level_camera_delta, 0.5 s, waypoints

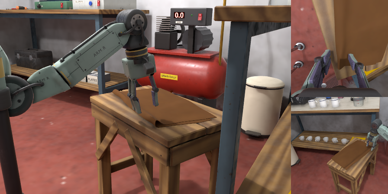R 2 270 810, 16 98 7, 90 -18 39, 52. Camera 808, 0 30 96, 100 0 0

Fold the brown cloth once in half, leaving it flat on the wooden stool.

R499527501500500500500
